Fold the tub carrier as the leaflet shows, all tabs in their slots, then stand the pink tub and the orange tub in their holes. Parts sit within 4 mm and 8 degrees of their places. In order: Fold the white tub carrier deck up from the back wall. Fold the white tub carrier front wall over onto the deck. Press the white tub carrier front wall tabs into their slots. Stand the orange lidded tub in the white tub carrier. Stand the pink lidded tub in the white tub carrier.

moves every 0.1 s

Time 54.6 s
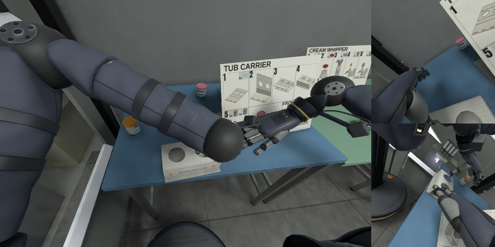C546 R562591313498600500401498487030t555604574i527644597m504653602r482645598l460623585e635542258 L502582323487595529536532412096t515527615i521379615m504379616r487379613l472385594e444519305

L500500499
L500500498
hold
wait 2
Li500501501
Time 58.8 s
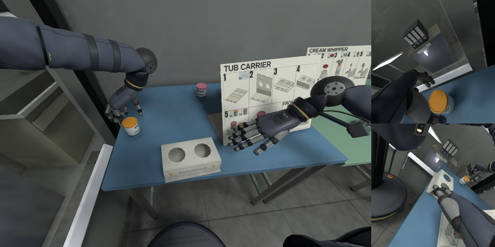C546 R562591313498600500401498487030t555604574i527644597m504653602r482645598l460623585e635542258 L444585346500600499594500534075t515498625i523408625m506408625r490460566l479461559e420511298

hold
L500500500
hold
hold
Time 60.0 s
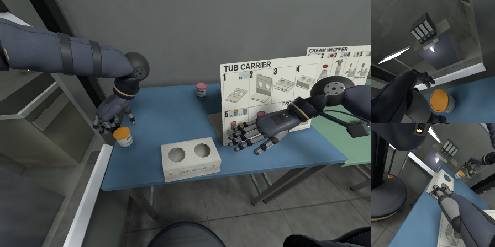C546 R562591313498600500401498487030t555604574i527644597m504653602r482645598l460623585e635542258 L441584330500600500591500542075t515498625i523408625m506408625r490460566l479461559e412507291

hold
L500500500499499500500
L500499500
L500500500500500500500
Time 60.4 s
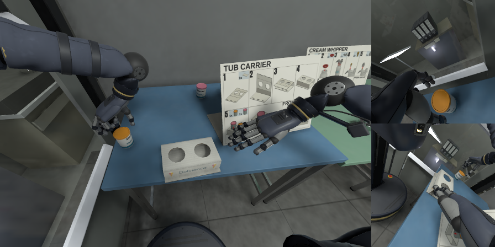C546 R562591313498600500401498487030t555604574i527644597m504653602r482645598l460623585e635542258 L441584330500600499590500543075t515498625i523408625m506408625r490460566l479461559e412506291

L500501500
L499507500500501500500
L498514499500502500500
L498519499500502500500
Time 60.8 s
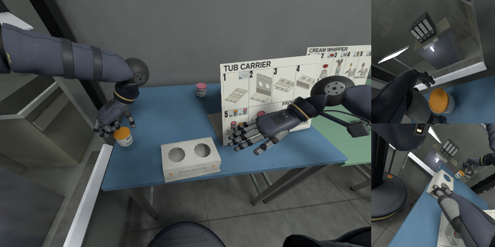C546 R562591313498600500401498487030t555604574i527644597m504653602r482645598l460623585e635542258 L441587330500600500591500541075t515498625i523408625m506408625r490460566l479461559e412508292

L498519500501502500500
L499515500
L500511499
L500506499
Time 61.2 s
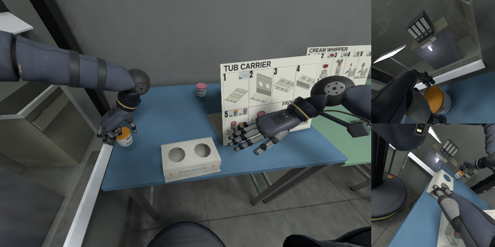C546 R562591313498600500401498487030t555604574i527644597m504653602r482645598l460623585e635542258 L440594330500600500592500540075t515498625i523408625m506408625r490460566l479461559e411511294

L500502500
hold
Lt500497500i500505500m500504500
Lt500489500i500513500m500512500
Lt500489500i500513500m500512500
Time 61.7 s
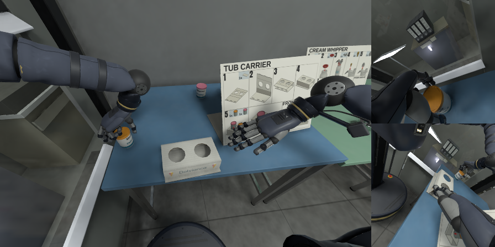C546 R562591313498600500401498487030t555604574i527644597m504653602r482645598l460623585e635542258 L440595330500600500592500540066t515495625i523414625m506413625r490460566l479461559e411511294

Lt500489500i500512500m500512500
Lt500490500i500505500m500505500
Lt500503500i500501500m501500500
Lt500496500i500502500m500502500r500500499
Lt501489498i500506499m500506498r500500497l500500498
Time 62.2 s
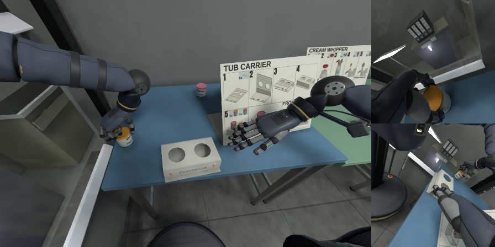C546 R562591313498600500401498487030t555604574i527644597m504653602r482645598l460623585e635542258 L440594330500600500592500540052t515488625i524423625m507421625r490460566l479461559e411511294

Lt501482497i499508499m499508498
Lr500500497l501500497
Lt501482497i499510499m500510498r500500497
Lr500500497l501499498
Lr500500497l500500498
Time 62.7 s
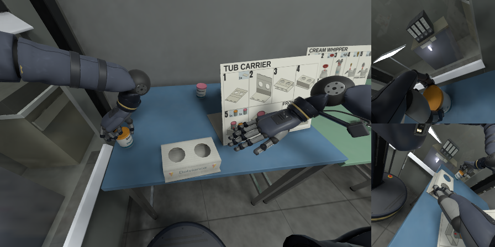C546 R562591313498600500401498487030t555604574i527644597m504653602r482645598l460623585e635542258 L440595330500600500592500540048t516486624i524424625m506423625r491460562l479461556e411511294

L500498500r500500497l500500498
L500490500
L501481501500501500500r500499497l500499498
L506476508500506500500
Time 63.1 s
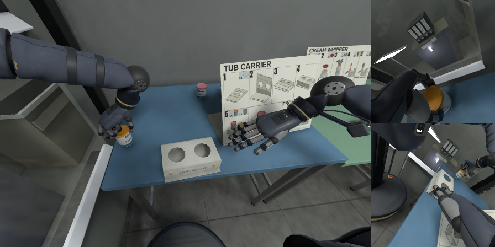C546 R562591313498600500401498487030t555604574i527644597m504653602r482645598l460623585e635542258 L440590330500600500592500539048t515486624i524424625m506423625r491460559l479460553e411509292

L511476516500512500500
L515485522500515500500r499499499l500499499
L517494524500517500500e518499507
L518497522500518500500e518499507
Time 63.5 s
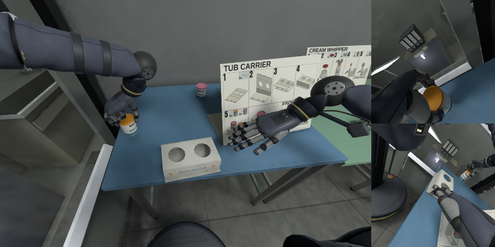C546 R562591313498600500401498487030t555604574i527644597m504653602r482645598l460623585e635542258 L446584339500600500598500519048t515486624i524424626m506423625r490459557l479459552e417507294

L521495517500518500500r500499499l500499499
L527493508500518500500
L532492499501517500500
L537490489501518500500
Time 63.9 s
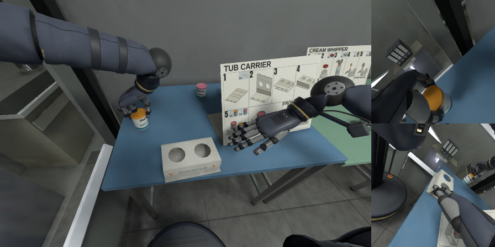C546 R562591313498600500401498487030t555604574i527644597m504653602r482645598l460623585e635542258 L458581343500600500600500493048t515486624i524424626m506423625r490458556l478458551e424506295

L541489481500518500500
L542488477500517500500e520487494
L543490477500517499500e521487494
L544491477500518499500
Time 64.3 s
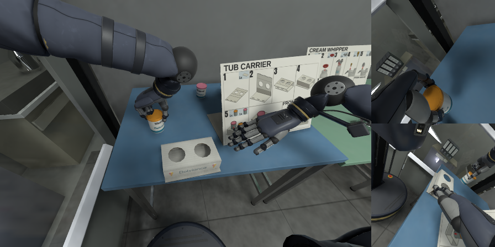C546 R562591313498600500401498487030t555604574i527644597m504653602r482645598l460623585e635542258 L476577334500600500594500466048t515486624i524424626m506423625r490458556l478458551e432501294

L544492478500518500500
L544494478500518500500
L544495477499517500500
L544497477499517500500e522508507
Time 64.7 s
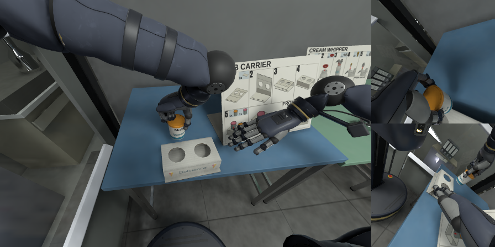C546 R562591313498600500401498487030t555604574i527644597m504653602r482645598l460623585e635542258 L495574324499600500582501443048t515486624i524424626m506423625r490458556l478458551e443499293

L544499478500518499500e519521516
L541503480500517499500e519528520
L535508483500514499500e521521513
L521514490500509499500
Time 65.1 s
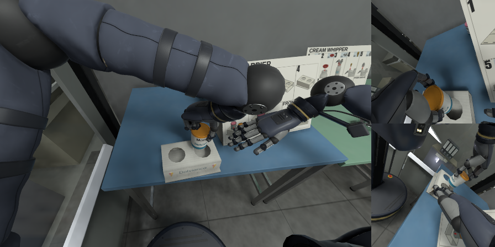C546 R562591313498600500401498487030t555604574i527644597m504653602r482645598l460623585e635542258 L513575315500600500565500424048t515486624i524424626m506423625r490458556l478458551e452508299

L507516496
L500510499500500500500
hold
hold
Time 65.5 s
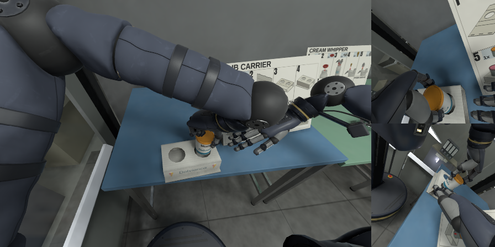C546 R562591313498600500401498487030t555604574i527644597m504653602r482645598l460623585e635542258 L515580314500600500563500422048t515486624i524424626m506423625r490458556l478458551e454510300

hold
L499502500501500499500
L499503500502500499500
L500504500e500505503
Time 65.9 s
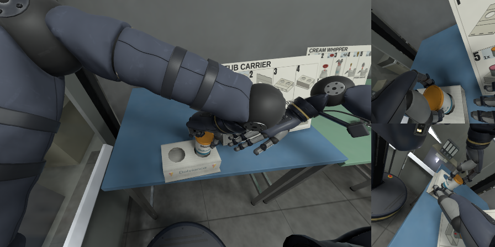C546 R562591313498600500401498487030t555604574i527644597m504653602r482645598l460623585e635542258 L515580314501600501563500423048t515486624i524424626m506423625r490458556l478458551e454510300

L500504500t500482497r500499500e500509505
L500506500e500511506
L500507500e500511506
L500509499e502509505
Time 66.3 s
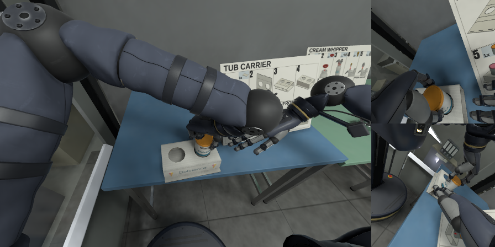C546 R562591313498600500401498487030t555604574i527644597m504653602r482645598l460623585e635542258 L515583314501600502563501423048t515486624i524424626m506423625r490457556l478458551e454514302

L500511499e502509504
L500513499e502515507
L500516499e501521509
L500515500e502517507
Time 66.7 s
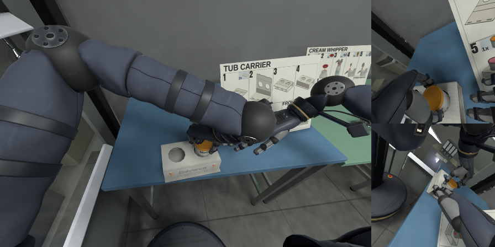C546 R562591313498600500401498487030t555604574i527644597m504653602r482645598l460623585e635542258 L515589314501600502563501423048t515486624i524425626m506423625r490457556l478458551e455521305

L500514500e502511504
L500510500e501510504
L500507499e500511504
L499503500e500507502
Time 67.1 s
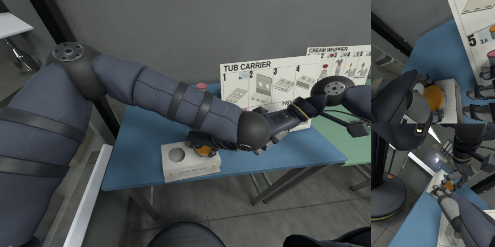C546 R562591313498600500401498487030t555604574i527644597m504653602r482645598l460623585e635542258 L515594314501600502563501423048t515486624i524425626m506423625r490457556l478458551e455526307

hold
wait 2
Lt501491499i499505499m500504499
L500503500t500499500i500500501m500501500
Lt500502500i500498500m500498500
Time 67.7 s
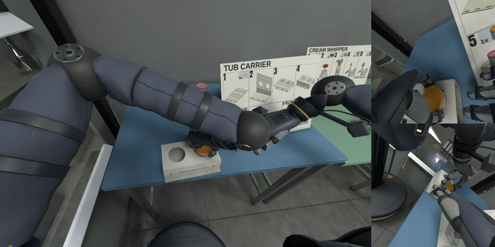C546 R562591313498600500401498487030t555604574i527644597m504653602r482645598l460623585e635542258 L515593314501600502563501423048t515487624i524425625m506423625r490457556l478458551e455526308

Lt500503500i500497500m500497500
Lt500503500i500495500m500496500
Lt500508500i500489500m500491500r500501502l500501501
Lt501515500i500482499m500485500r500503503l501502505
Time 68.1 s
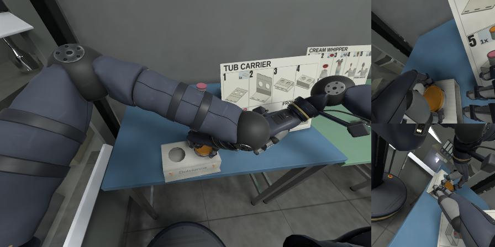C546 R562591313498600500401498487030t555604574i527644597m504653602r482645598l460623585e635542258 L515593314501600502563501423055t514490624i524421626m506419625r490457556l478458551e455526308

Lt501515500i500481499m500484500r500502506l500501503
L499502500t501512499m500487500r500501504l501502505
Li500501500m500490500r500500503l500501504
L499497501t500496501m500496501r500500505l501501505
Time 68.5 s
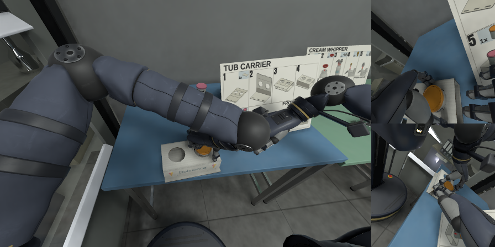C546 R562591313498600500401498487030t555604574i527644597m504653602r482645598l460623585e635542258 L515594314501600502563501423086t515505623i524403625m506405624r490460562l479461557e455526308

L499488501t500491502i500505501m500505501r500500503l500500502
L499477500t500484502i500506501m500511500r500499500l500500499
L500468499t500481500i499508501m500513499r500500497l501500497e496481493
L497469501500499500500t500503499i500501500m500501500r500500501l500500501e495473489
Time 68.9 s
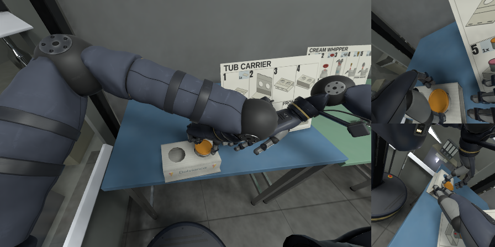C546 R562591313498600500401498487030t555604574i527644597m504653602r482645598l460623585e635542258 L515585314501600502563501423063t515490625i523412626m506413625r490459563l479461558e454521306

L491476505500497500500t500508499i500497500m500495501l500500502e491475490
L490485505500497500500
L495494503
hold
